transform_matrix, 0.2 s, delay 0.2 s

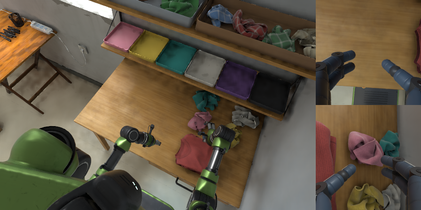R 644 -116 904, 60 40 -69, 73 8 68, 43, tips 0 -30 146, 12 29 147, -12 30 146. L 447 139 887, 42 0 -91, 0 -100 0, 45, tips 0 32 145, 12 -30 147, -12 -31 147. Base. Camera 79 -77 2017, 45 22 -86, 46 -89 1
right matrix: -0.325 0.727 0.605 0.644 0.913 0.076 0.400 -0.116 0.245 0.682 -0.689 0.904; gripper: 0.043; thumb: 0.000 -0.030 0.146; index: 0.012 0.029 0.147; middle: -0.012 0.030 0.146
left matrix: 0.907 0.002 0.422 0.447 0.002 -1.000 0.000 0.139 0.422 0.001 -0.907 0.887; gripper: 0.045; thumb: 0.000 0.032 0.145; index: 0.012 -0.030 0.147; middle: -0.012 -0.031 0.147
base: 0.000 0.000 0.000

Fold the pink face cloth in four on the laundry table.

right matrix: -0.591 0.598 0.541 0.662 0.798 0.335 0.502 -0.104 0.119 0.729 -0.675 0.879; thumb: 0.000 -0.031 0.146; middle: -0.012 0.029 0.146
left matrix: 0.906 0.002 0.422 0.447 0.002 -1.000 0.000 0.138 0.422 0.001 -0.906 0.887; gripper: 0.046; thumb: 0.000 0.032 0.146
